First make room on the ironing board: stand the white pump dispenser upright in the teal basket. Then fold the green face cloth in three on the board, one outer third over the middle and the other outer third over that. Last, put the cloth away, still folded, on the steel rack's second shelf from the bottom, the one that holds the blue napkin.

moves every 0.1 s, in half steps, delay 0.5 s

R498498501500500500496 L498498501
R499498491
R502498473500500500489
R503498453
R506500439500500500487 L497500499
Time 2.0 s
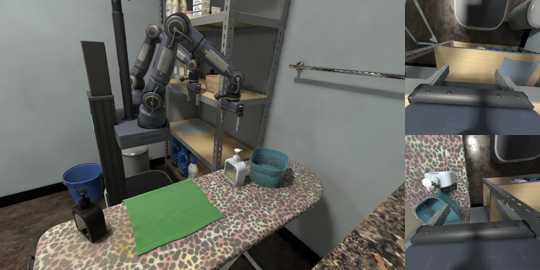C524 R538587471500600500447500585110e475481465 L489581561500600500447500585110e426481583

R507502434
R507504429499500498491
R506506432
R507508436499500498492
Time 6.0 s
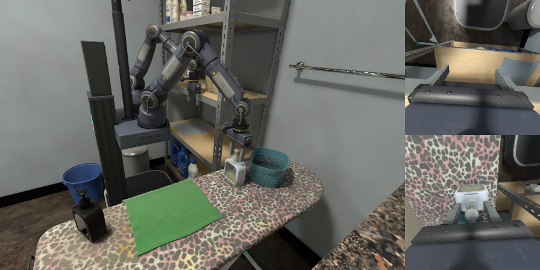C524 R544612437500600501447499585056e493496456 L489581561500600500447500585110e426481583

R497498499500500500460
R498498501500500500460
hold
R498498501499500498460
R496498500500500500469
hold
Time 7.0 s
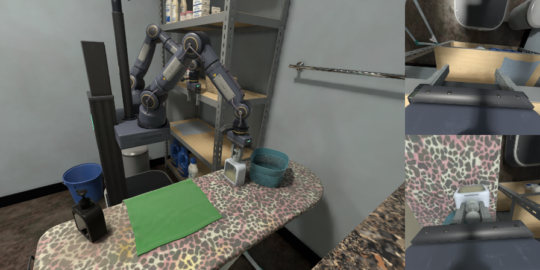C524 R544613437500600501447499585030e494496456 L489581561500600500447500585110e426481583

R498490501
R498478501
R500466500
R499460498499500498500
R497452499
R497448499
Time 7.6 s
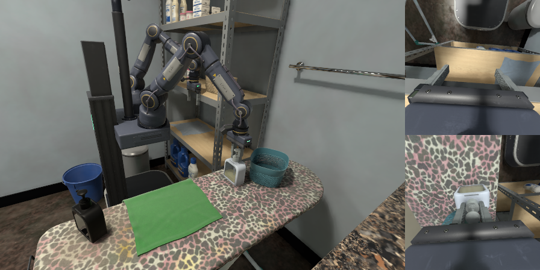C524 R544613437500600501447499585030e494497456 L489581561500600500447500585110e426481583

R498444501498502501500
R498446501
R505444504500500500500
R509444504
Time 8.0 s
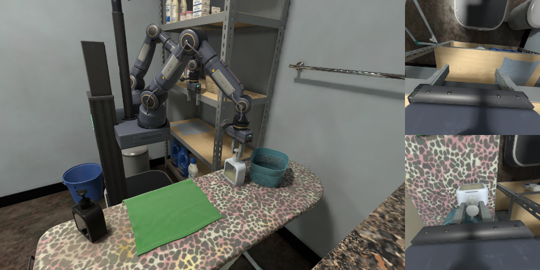C524 R544605437500600501447500585032e489493457 L489581561500600500447500585110e426481583

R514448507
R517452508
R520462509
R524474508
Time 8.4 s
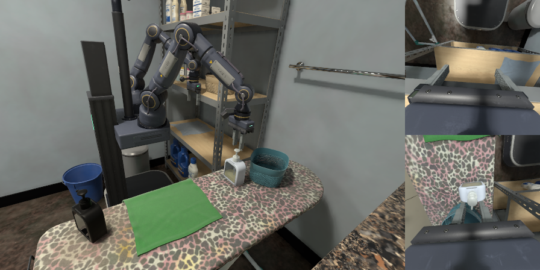C524 R544595437500600500448500585031e486489458 L489581561500600500447500585110e426481583

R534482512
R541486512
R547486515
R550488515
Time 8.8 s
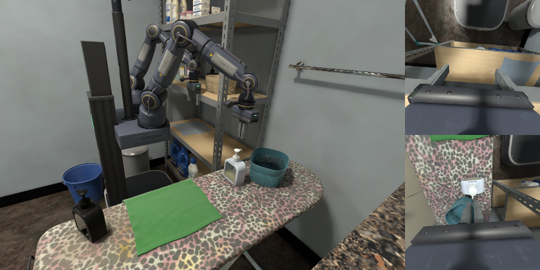C524 R547585438500600500448500585000e483487460 L489581561500600500447500585110e426481583

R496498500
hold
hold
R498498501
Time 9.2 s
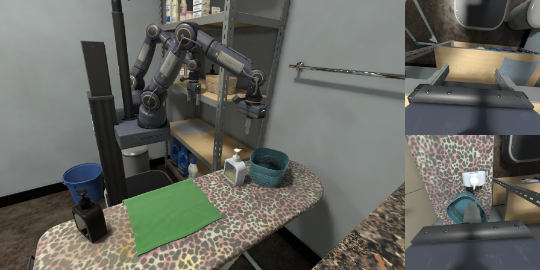C524 R555582440500600500448500585000e486489460 L489581561500600500447500585110e426481583

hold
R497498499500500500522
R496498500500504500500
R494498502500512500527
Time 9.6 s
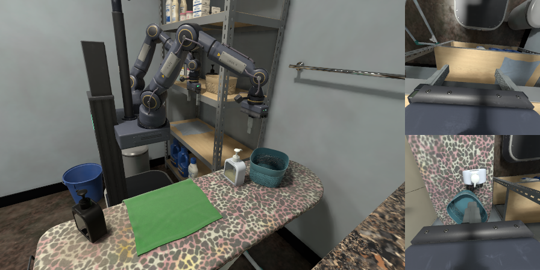C524 R556581441500600500448500585000e487489461 L488581561500600500447500585110e426481583

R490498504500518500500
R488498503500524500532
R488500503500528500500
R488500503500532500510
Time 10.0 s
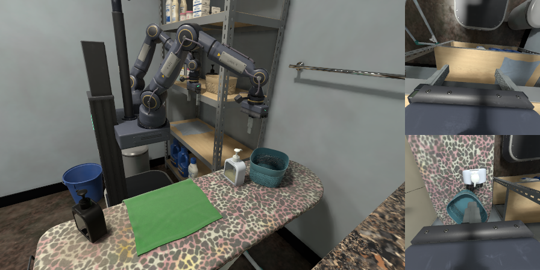C524 R556581440500600500448500586000e487489461 L489581561500600500447500585110e426481583

R488502503500534500500
R486502504500536500505
R488502503500534500500
R487504501500534500505
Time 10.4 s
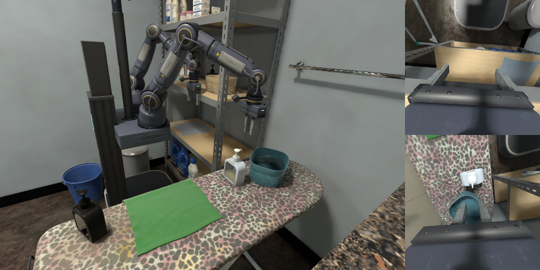C524 R554582441500600501463499593032e486489461 L489581561500600500447500585110e426481583

R485506502500534500500
R485508502500534500505
R486508500500534500500
R487510499500536500506
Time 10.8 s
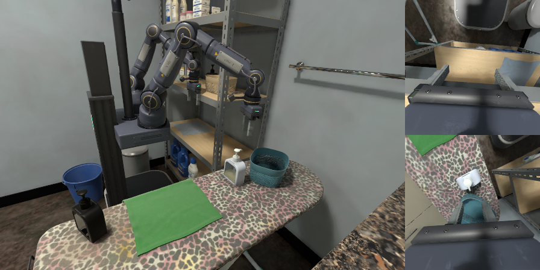C524 R552582442500600501487499599043e485488462 L489581561500600500447500585110e426481583

R486510500500536500500
R486512500500534500505
R486510500499534498500
R485512498500534500505
